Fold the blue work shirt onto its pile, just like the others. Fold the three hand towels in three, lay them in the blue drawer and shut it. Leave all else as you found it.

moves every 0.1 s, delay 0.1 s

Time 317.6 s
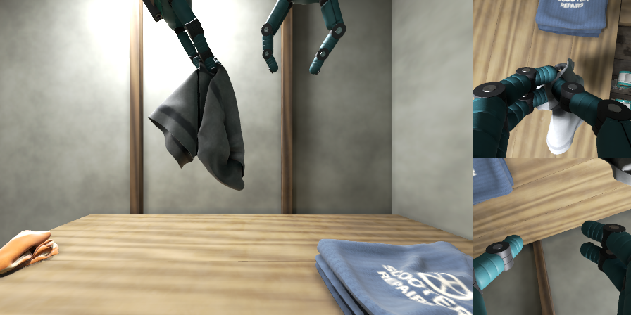C500 R526458320493591541404482523055t500463646i512535647m488535647e592433264 L488460318549586516508514401000t500505645i512496645m488493646e413414250 E500500

R513501498497512510500 L500494499502500516500e522494502
R514502498497513510500t500501500 L500496501502499516500e524494502
R516505498496513510500i500499500 L501498501502499516500e525495503
R516500497497513510500 L502492499503499516500e524494499
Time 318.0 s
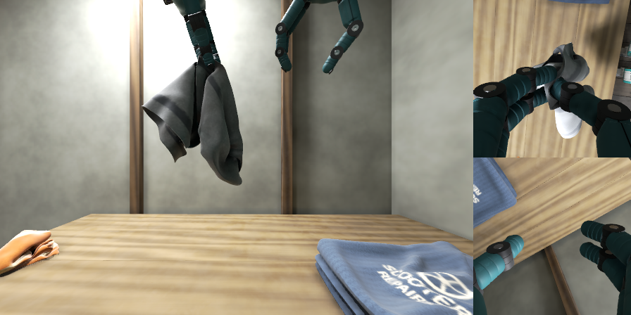C500 R532458319488592538413471541053t500464646i512535647m488535647e598435262 L487458318526595519504518402000t500504644i512496645m488493646e423411251 E500500

R517504496496513510500t500501500i500499500m500499500 L501496498502499516500e527495500
R517510497495512509500 L500501500501499515500
R514505498497510508500 L501496501502500512500
R509503498499507505500e511501490 L501497500501500509500
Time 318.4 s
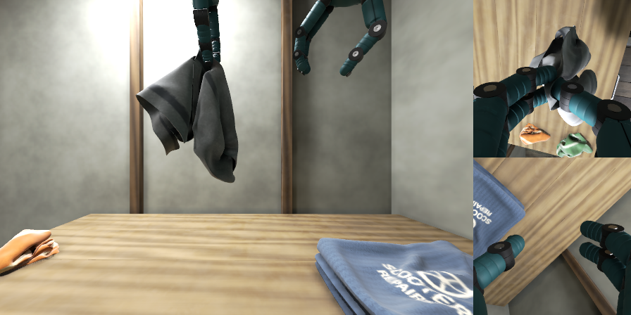C500 R539459318481591536428462558052t500465646i512534647m488534647e606438258 L487456318504597522500522403000t500504644i512496645m488494646e434409251 E500500

R504503498499503502500 L500500499e506502503
hold
hold
R500499501
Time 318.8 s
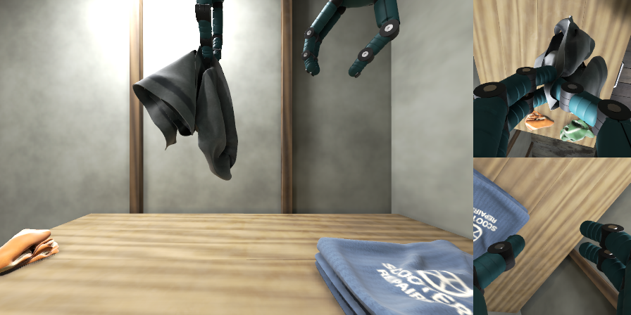C500 R542460317479591536434460563052t500465646i512534647m488534647e609438256 L487455318496597523499523403000t500504644i512496645m488494646e438409252 E500500

hold
hold
hold
L501501500
